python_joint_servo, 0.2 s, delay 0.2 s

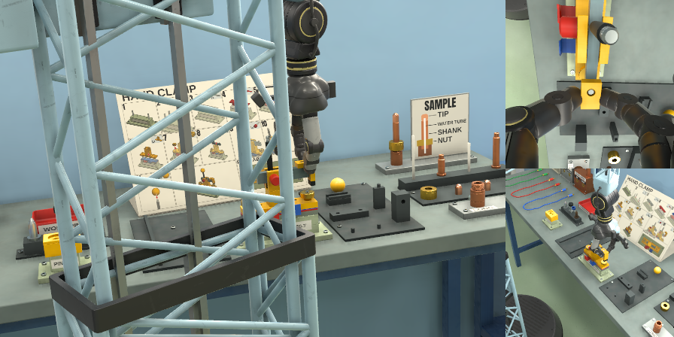R joints 74 59 4 121 21 -3 -71, 234 -480 155, 5 -4 -100, 92 -38 6, 15, tips 0 -20 175, 30 99 175, 0 18 178, -30 99 175. Torso joints 898. Camera -952 478 585, 79 -55 -28, -59 -81 -7
arm.servo_j([1.298, 1.032, 0.063, 2.110, 0.374, -0.061, -1.244])
arm.gripper.move(0.015)
arm.move_thumb(0.000, -0.020, 0.175)
arm.move_index(0.030, 0.099, 0.175)
arm.move_middle(0.000, 0.018, 0.178)
arm.move_ring(-0.030, 0.099, 0.175)
torso.move(0.898)

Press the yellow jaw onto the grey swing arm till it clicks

arm.servo_j([1.292, 1.020, 0.059, 2.116, 0.375, -0.054, -1.241])
arm.gripper.move(0.000)
arm.move_thumb(0.000, 0.006, 0.162)
arm.move_middle(0.000, -0.023, 0.154)
